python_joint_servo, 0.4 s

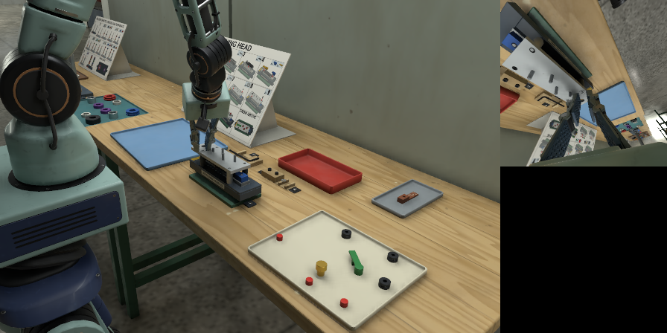R joints 11 22 14 139 75 23 43, 393 140 107, 19 47 -86, -93 38 0, 17. Torso joints 430. Base. Camera -107 -693 522, 55 71 -45, 79 -61 1
arm.servo_j([0.198, 0.382, 0.248, 2.435, 1.303, 0.403, 0.743])
arm.gripper.move(0.017)
torso.move(0.430)
base.move(0.000, 0.000, 0.000)

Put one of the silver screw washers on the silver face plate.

arm.servo_j([0.193, 0.369, 0.242, 2.434, 1.280, 0.411, 0.770])
